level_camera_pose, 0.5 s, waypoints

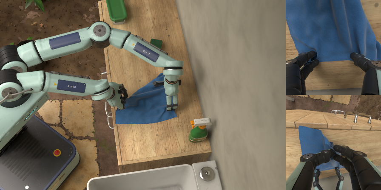R -81 1610 778, 30 91 30, -19 -25 95, 0, tips 0 -6 173, 15 9 176, -15 8 176. L 151 1667 814, 1 100 -2, -12 2 99, 101, tips 0 63 177, 15 -64 178, -15 -56 178. Camera 2509, 1 90 44, 100 -1 0
R480903444530591530481475595000t500500500i500500500m500500500 L538917454501600498488502599101t500500500i500500500m500500500

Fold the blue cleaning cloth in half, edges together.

Rt500520489i500481491m500483492 L537918454500600499487501599101t500493500i500509500m500491501
